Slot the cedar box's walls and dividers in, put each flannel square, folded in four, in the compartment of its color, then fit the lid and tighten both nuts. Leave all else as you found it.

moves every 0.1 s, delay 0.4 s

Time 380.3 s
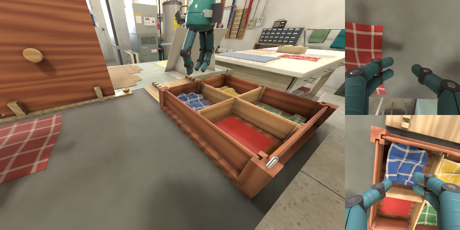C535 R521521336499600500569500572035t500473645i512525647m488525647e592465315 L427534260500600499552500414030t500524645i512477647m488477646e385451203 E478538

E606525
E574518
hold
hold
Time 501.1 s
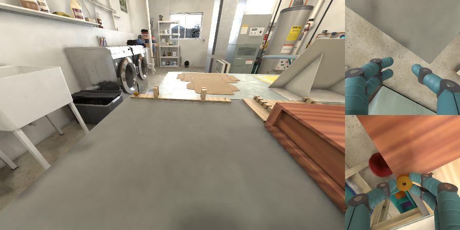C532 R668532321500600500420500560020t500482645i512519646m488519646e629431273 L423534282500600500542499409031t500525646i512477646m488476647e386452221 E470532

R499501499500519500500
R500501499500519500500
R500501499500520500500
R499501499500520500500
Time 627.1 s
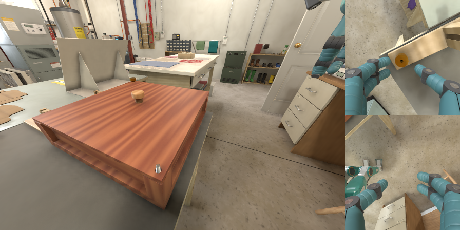C532 R578511315500600501583500555050t500466646i512533647m488533647e618418263 L310548209500600500582500557041t500530645i512472647m488471647e374464178 E470532

L500506500
L500506500
L500505500
L500505500
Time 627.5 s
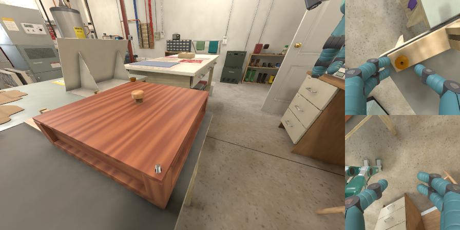C532 R578511315500600501583500555050t500466646i512533647m488533647e618418263 L310550209500600500582500557041t500530645i512472647m488471647e374466179 E470532

L500506500
L500506500
L500504500
hold
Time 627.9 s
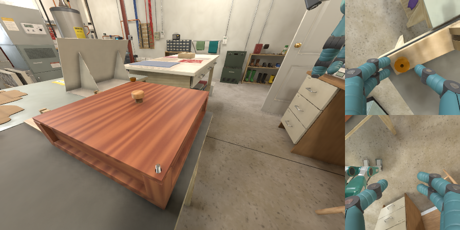C532 R578511315500600501583500555050t500466646i512533647m488533647e618417263 L310553209500600500582500557041t500530645i512472647m488471647e374467180 E470532

hold
Lt500499500i500501500m500501500
Lt500495500i500505500m500505500
hold
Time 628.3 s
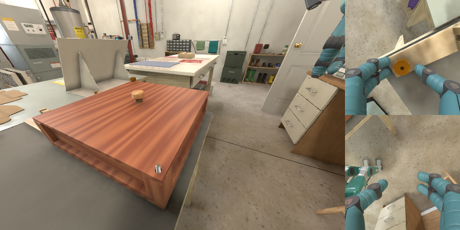C532 R578511315500600501583500555050t500466646i512533647m488533647e618418263 L310555209500600500582500557041t500530645i512472647m488471647e374468180 E470532

Lt500495500i500505500m500506500
Lt500495500i500505500m500506500
Lt500495500i500505500m500506500
Lt500495500i500505500m500506500
Lt500495500i500505500m500506500
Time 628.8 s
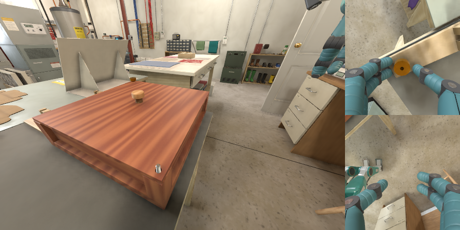C532 R578511315500600501583500555050t500466646i512533647m488533647e618418263 L310555209500600500582500557032t500525645i512476647m488476647e374468180 E470532

Lt500501500i500505500m500501500
Lt500497499i500502499m500503499
Lt500492497i500504498m500506498
Lt500489496i500506497m500507497
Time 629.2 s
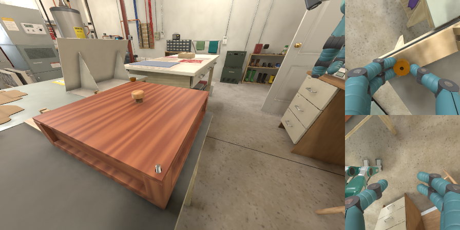C532 R578511315500600501583500555050t500466646i512533647m488533647e618418263 L310555209500600500582500557022t500520646i512481647m488482647e374468180 E470532

Lt500492497i500505498m500506498
Lt500492498
Li500506498m500506498
hold
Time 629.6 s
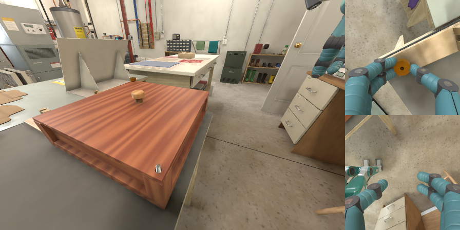C532 R578511315500600501583500555050t500466646i512533647m488533647e618418263 L310555209500600500582500557020t500519645i512482646m488483647e374468180 E470532

Lt500492497
Lt500491497m500507498
Li500507498
hold
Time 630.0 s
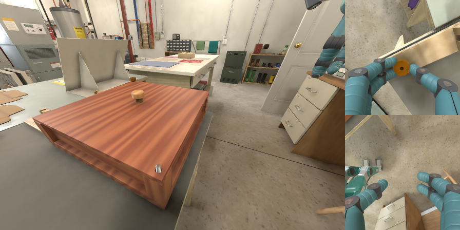C532 R578511315500600501583500555050t500466646i512533647m488533647e618418263 L310555209500600500582500557019t500519645i512482646m488483647e374468180 E470532

hold
L500491500
L501481501t500490497
L504472503500499500500t500490496m500508497e502478494
L510469506
L519474512500497500500t500490496i500508497m500509497
L527485516499496499500i500509497
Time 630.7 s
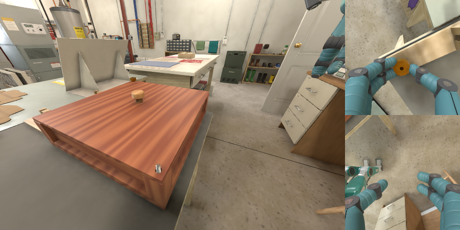C532 R578511315500600501583500555050t500466646i512533647m488533647e618417263 L311551209500600500583500556019t500519645i512482646m488483647e374466179 E470532

L529487519500495500500
L530488519500495500500
L530489519500496499500
L530489520500496499500
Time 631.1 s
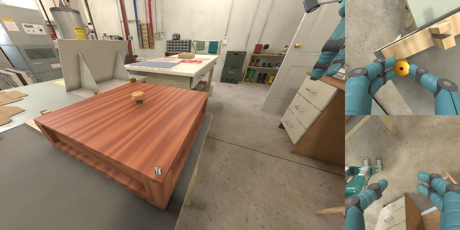C532 R578513315500600500583500555050t500466646i512533647m488533647e619419264 L318541214500600500580500560019t500518645i512482646m488483647e376456173 E470532

L530489520500495500500
L531488519500495500500
L531488518500496499500
L530489517500496499500
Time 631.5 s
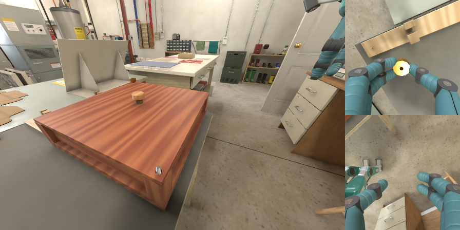C532 R578512315500600501583500555050t500466646i512533647m488533647e619419264 L332536222500600500576500565019t500518645i512482646m488483647e377451169 E470532

L530489518500496500500
L531489520500495500500
L531490520501495499500
L531491519500496499500e500494508
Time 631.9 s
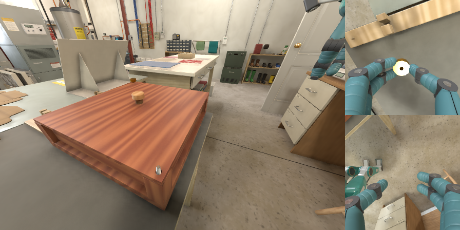C532 R578512315500600501583500555050t500466646i512533647m488533647e619419263 L345531230500600500571500570019t500518645i512482646m488483647e378448168 E470532

L533492518500496500500e500493509
L534494517500495500500
L534498516500495499500
L533497516500495499500
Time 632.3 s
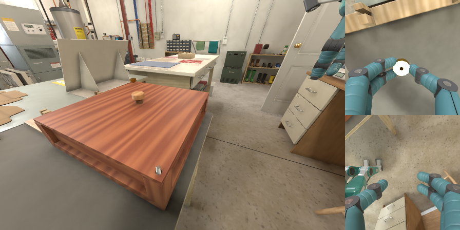C532 R578512315500600501583500555050t500466646i512533647m488533647e619419264 L359527239500600500566500575019t500518645i512482646m488483647e378446170 E470532

L533498515500495500500
L534497515500495500500
L535498516500495499500
L534498516500495499500
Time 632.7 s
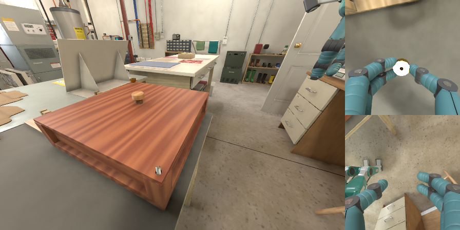C532 R578512315500600501583500555050t500466646i512533647m488533647e619419263 L374525246500600500560500580019t500518645i512482646m488483647e378445174 E470532

L535499515500494500500e501496521
L535499514500494500500e502495523
L536498515500495500500
L536499515500495499500
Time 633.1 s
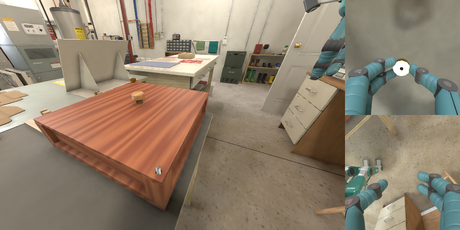C532 R578512315500600501583500555050t500466646i512533647m488533647e619419264 L389524253501600500554500584019t500518645i512482646m488483647e377445182 E470532

L535496515501495499500
L535497514500495500500
L535498514500495500500
L534499514500495500500e508495530
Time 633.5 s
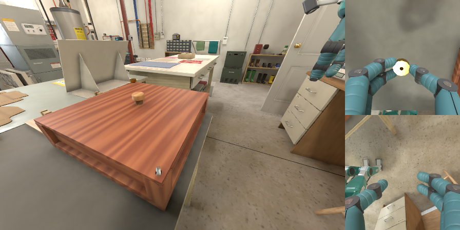C532 R578513315500600500583500555050t500466646i512533647m488533647e619419264 L404524259500600500546500589019t500518645i512482646m488483647e378444192 E470532

L534499514500495499500
L535498515500495499500
L534496515501495500500
L534498513500495500500
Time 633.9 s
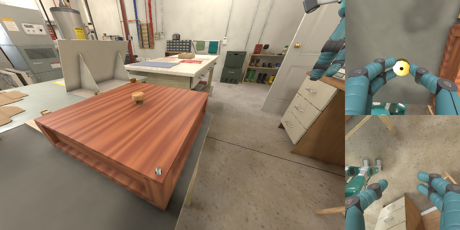C532 R578513315500600501583500555050t500466646i512533647m488533647e619419264 L420523265500600500539500592019t500518645i512482646m488483647e381443205 E470532

L531498512500495500500
L526498511500496500500
L520499509500497500500
L515500506500498499500e510497512
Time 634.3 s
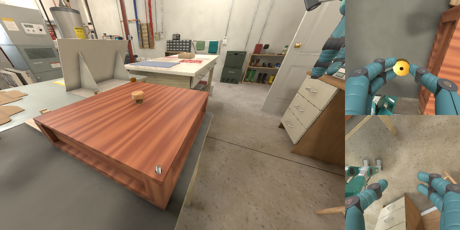C532 R578512315500600501583500555050t500466646i512533647m488533647e619418263 L435521271500600500532500595019t500518645i512482646m488483647e387441219 E470532

L508500503
hold
L500501499500500500500
hold
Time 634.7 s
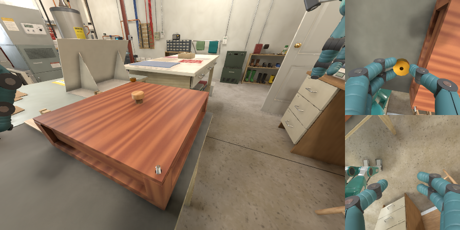C532 R578512315500600500583500555050t500466646i512533647m488533647e619418263 L445521275500600500527500596019t500518645i512482646m488483647e392441227 E470532

hold
L500500501 B500500501
L501500503 B499500503
L502500505500501500500 B498500505
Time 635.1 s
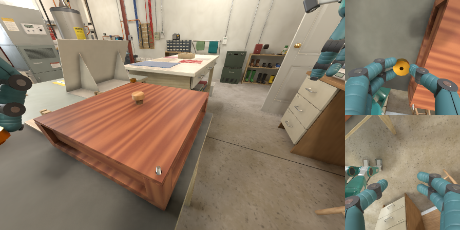C532 R578512315500600501583500555050t500466646i512533647m488533647e619419264 L445521276501600500527500596019t500518645i512482646m488483647e392441227 E470532

L503499506500502500500 B497500508
L503499507500502500500 B497500510
L504500508500502500500 B496501511
L505500510500503500500 B496501513
L506500511500503500500 B495500515
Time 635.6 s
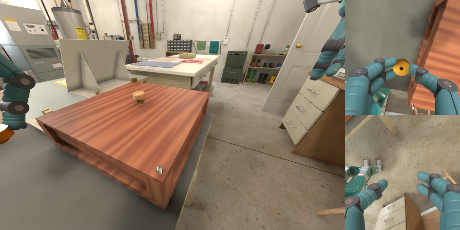C532 R577512315500600501583500556050t500466646i512533647m488533647e619419264 L446521276501600500527500596019t500518645i512482646m488483647e394441227 E470532

L507500513500503500500 B494500517
L508500514501503500500 B494501518
L509499514501504500500 B494501519
L508500514500504500500 B493500520
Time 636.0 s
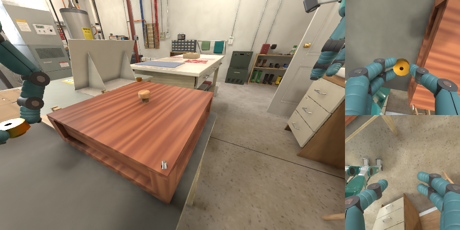C532 R577512315500600501583500556050t500466646i512533647m488533647e618419265 L447521280501600500530500595019t500518645i512482646m488483647e396442230 E470532

L509500516500505500500 B493500521
L511500516500505500500 B493501522
L511500516500504500500 B492501523
L511500516500504500500 B492500524
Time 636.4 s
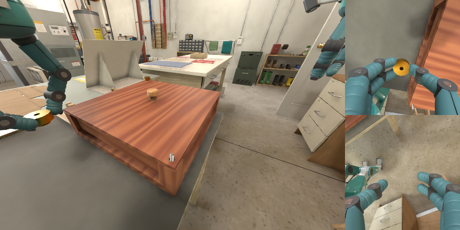C532 R582514314500600501582500557050t500466646i512533647m488533647e624421265 L456523284501600500535499594019t500518645i512482646m488483647e406445232 E470532

L512499516501505500500 B492500524
L513499517501505501500 B492501523
L512500516500505501500 B492501523
L511500515500505500500 B492501523
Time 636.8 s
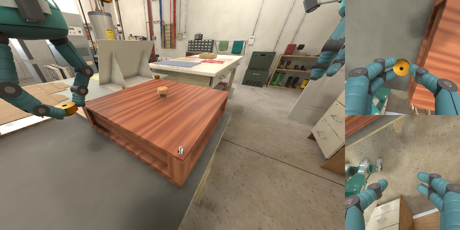C532 R575507312500600500583500556050t500466646i512533647m488533647e617414262 L453516291501600500542500591019t500518645i512482646m488483647e404440238 E470532

L512500514501504499500 B493500522
L512500514501504500500 B493500521
L512500514500504500500 B493501520
L512500512500504500500 B493501520
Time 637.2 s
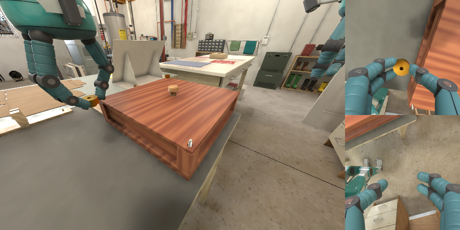C532 R580513312500600501582500557050t500466646i512533647m488533647e622420262 L464522297500600500548500587019t500518645i512482646m488483647e416448242 E470532

L510500510500504500500 B494500519
L509499510500503500500 B495500517
L509500510500503500500 B495501515
L508500508500503500500 B495501513
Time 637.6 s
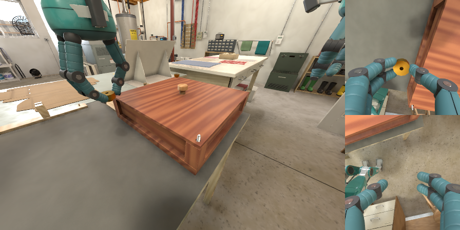C532 R579513308500600500583500556050t500466646i512533647m488533647e620420258 L467522300500600500554500584019t500518645i512482646m488483647e420450244 E470532

L507499506501502500500 B496500511
L506499505501502500500 B497500509
L505500505 B497500508
L503501504500501500500 B498500506
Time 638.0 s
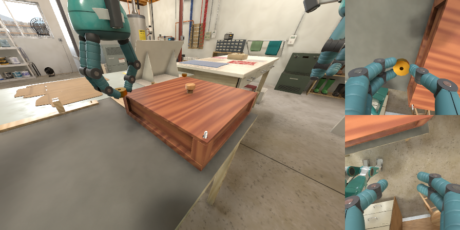C532 R580513316500600500583500556050t500466646i512533647m488533647e621419264 L473522312500600500559500581019t500518645i512482646m488483647e426451255 E470532

L502500502 B499500504
hold
hold
hold
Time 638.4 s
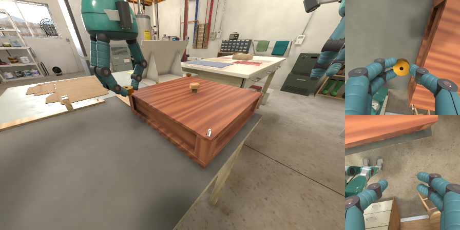C532 R574513316500600501583500556050t500466646i512533647m488533647e616420265 L469522314500600501561499580019t500518645i512482646m488483647e423451257 E470532

L507499497500499500500
L515499494500498500500
L524500492500498500500
L529500491500497500500
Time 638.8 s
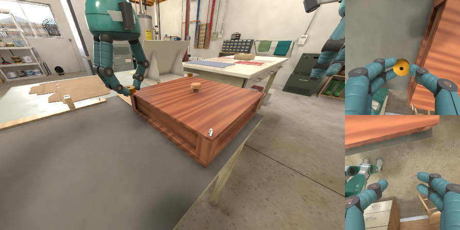C532 R575513316500600501583500556050t500466646i512533647m488533647e616420264 L470522315500600501562499579019t500518645i512482646m488483647e424451258 E470532

L531500491499496500500
L531499491499497500500
L531500490500497500500
L531501489500496500500
